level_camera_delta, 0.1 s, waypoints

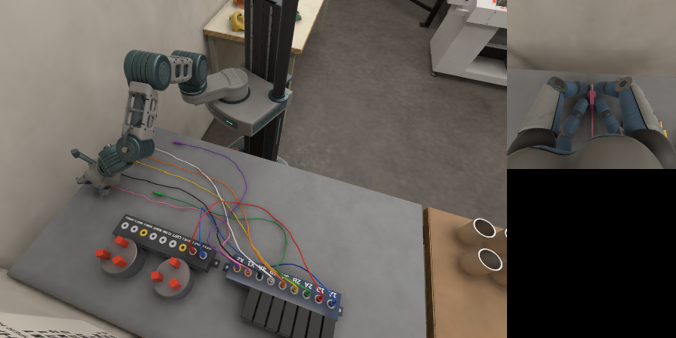R -552 777 470, -64 74 18, 70 48 53, 26, tips 0 -23 158, 22 0 158, 0 22 158, -23 0 157. Base. Camera 806, 2 83 56, 100 -2 0

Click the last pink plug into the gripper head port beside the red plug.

R500501500500500499501i500500500m500501500r500500500 B499500500
